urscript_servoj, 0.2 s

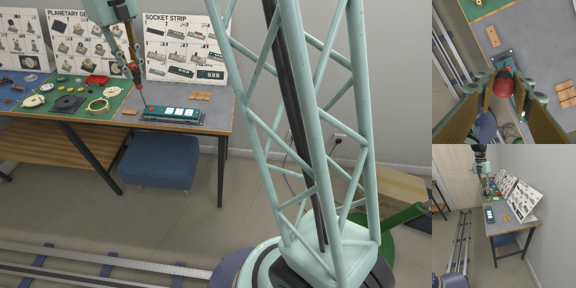R joints -19 29 90 0 61 166, 770 258 216, 0 0 -100, 55 -84 0, 31. Torso joints 18. Base. Camera 53 185 591, 61 -20 -77, -32 -95 0
servoj([-0.3356, 0.5005, 1.5763, -0.0010, 1.0659, 2.8996])
rq_move(211)
set_torso([0.018])
set_base([0.000, 0.000, 0.0000])

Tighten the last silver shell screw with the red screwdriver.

servoj([-0.3354, 0.4985, 1.5747, -0.0009, 1.0693, 2.8819])
rq_move(223)
